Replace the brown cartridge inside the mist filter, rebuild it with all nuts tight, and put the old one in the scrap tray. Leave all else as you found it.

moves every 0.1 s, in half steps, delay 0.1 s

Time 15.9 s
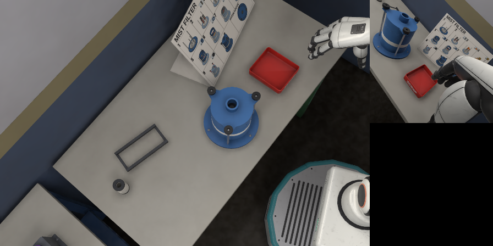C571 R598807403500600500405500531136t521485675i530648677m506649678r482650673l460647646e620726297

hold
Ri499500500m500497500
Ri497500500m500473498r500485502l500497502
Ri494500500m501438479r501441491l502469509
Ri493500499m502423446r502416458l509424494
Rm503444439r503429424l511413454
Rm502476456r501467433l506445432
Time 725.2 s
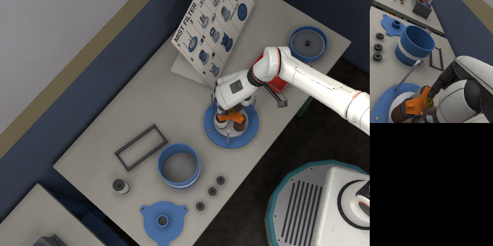C571 R509827368498600501406499467009t522545677i522587678m509563589r486560580l469560572e601730310

R502498501500462500500
R500498500498464499500
R500500500498464499500
R502500501499462498500
R502500501499462498500
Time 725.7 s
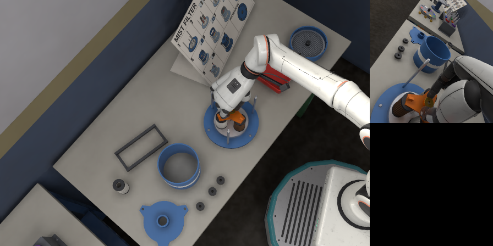C571 R510827368497600501423499436009t522545677i522587678m509563589r486560580l469560572e594734318

R500500500500462500500
R500498500500462500500
R500500500499464498500
R500500500499476498500t498508498m500501500r500501499
hold
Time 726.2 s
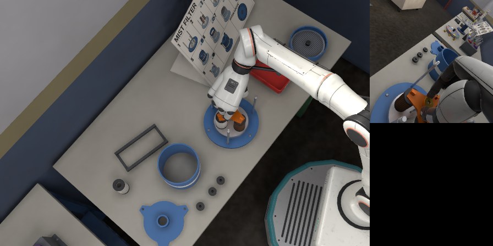C571 R510827368498600500449499414009t523545677i522587678m509563589r486560580l469560572e588739324

hold
R502498499500500500500
hold
hold
R501496498
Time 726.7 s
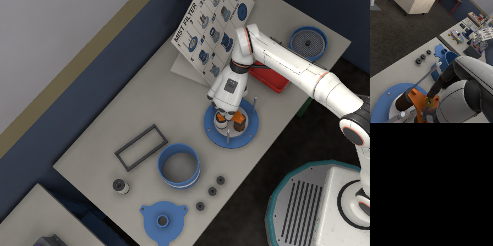C571 R510827368498600500451499413009t521545677i522587678m509564589r486561579l469560572e588739324

hold
R501494498
hold
R502498499
hold
R501498498
hold
hold
hold
hold
hold
hold
Rt501508498
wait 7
Rt500504499i500496499
Rt501500500i500499500
Rt500499500i500501500
Rt500499500i500502500
Rt500498500i500503500
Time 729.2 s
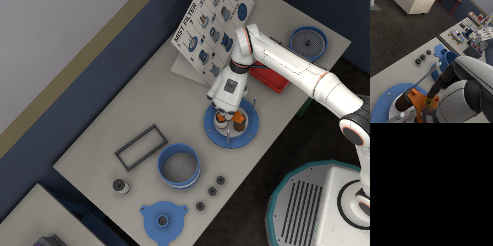C571 R510827368498600500451499413012t522543677i522588678m509564589r486561579l469560572e588739324

Rt500498500
Ri500501500
Rt500499500m500500503r500499502l500499502
Ri500501500m500498509r500495505l501496504
Rm500499506r500497509l500498506
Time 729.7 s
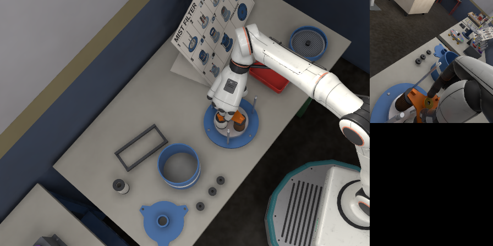C571 R510827368498600500451499413015t522541677i522590678m509563592r486559581l469558574e588739324

Ri499501500m499499509r500499505l501497505
Rm499501506r500500504l501499507
Rr500500503l501499506
Rm500500503l501500505
Rm500500503r500500503
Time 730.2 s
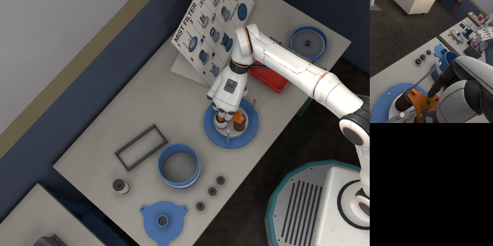C571 R510827368498600500451499413015t522541677i522592678m509563602r486557590l470555584e588739324

Rr500500503
Rm500500503r500500503
hold
hold
R502498499500508500500r500500501
R502498499500524500500
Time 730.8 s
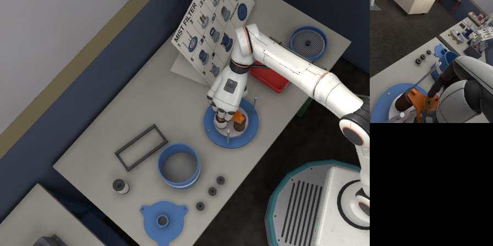C571 R510827368498600500449499414015t522541677i521592678m509562605r486557593l470556584e588739324

R502498499500534500500
R502498499500538500500
R502498499501538502500
R502496499501538502500
R501496498501538502500
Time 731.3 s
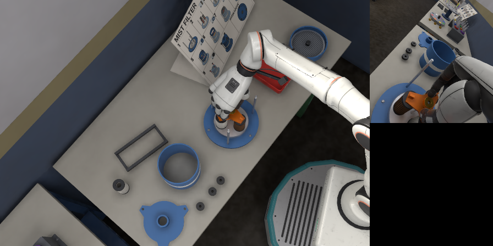C571 R510827368499600500422499437015t522541677i521592678m509562605r486557594l470556584e595734318

R501498498501538502500
R503498497502536501500
R503498497502536501500
R501498498501536502500
R501498498501538502500
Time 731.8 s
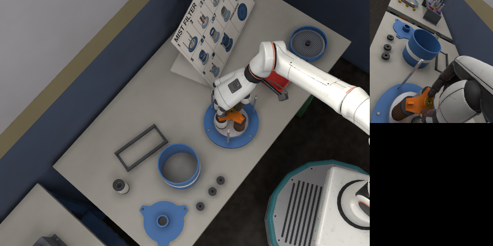C571 R509827368499600501405499468015t522541677i521592678m509562605r486557594l470556584e602730309

R502498499502538501500
R503498497502536501500
R501498498502534501500
R501496498502522501500
hold
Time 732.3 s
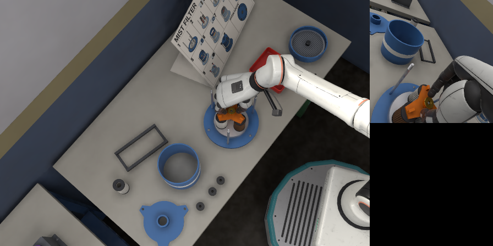C571 R509827368499600501400499499015t522541677i521592678m509562605r486557594l470556584e607727302

R501498498
hold
R500500500
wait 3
Rt500506500i501496500
hold
